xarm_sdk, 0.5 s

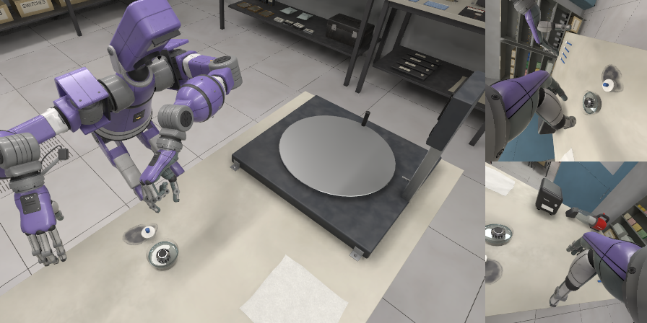R 468 -470 150, 0 0 -100, 91 -42 0, 96, tips 15 -12 123, 21 106 124, 4 106 125, -13 107 122. L 569 -234 152, 55 -11 -83, 9 99 -7, 25, tips 15 -19 124, 15 -74 125, 6 -44 74, -10 -40 66. Camera 1046 -463 830, -47 51 -72, 72 69 2
right.set_servo_cartesian([468.4, -469.7, 150.5, -180.0, 0.1, 65.2])
right.set_gripper_position(850)
right.move_thumb(15.0, -12.0, 123.1)
right.move_index(21.1, 105.6, 124.2)
right.move_middle(4.0, 106.2, 125.3)
right.move_ring(-12.5, 106.7, 121.6)
left.set_servo_cartesian([568.5, -233.8, 151.7, -175.0, 33.5, 177.7])
left.set_gripper_position(221)
left.move_thumb(15.2, -19.2, 124.1)
left.move_index(15.2, -74.4, 125.2)
left.move_middle(6.5, -43.9, 74.4)
left.move_ring(-10.1, -40.1, 65.8)

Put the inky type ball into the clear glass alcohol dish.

right.set_servo_cartesian([468.5, -469.8, 150.1, -180.0, 0.2, 65.2])
left.set_servo_cartesian([558.4, -219.3, 158.2, -175.2, 33.0, 177.5])
left.set_gripper_position(219)
left.move_thumb(15.1, -20.0, 124.1)
left.move_index(15.1, -74.5, 125.2)
left.move_middle(5.7, -44.0, 74.7)
left.move_ring(-10.2, -40.1, 65.9)
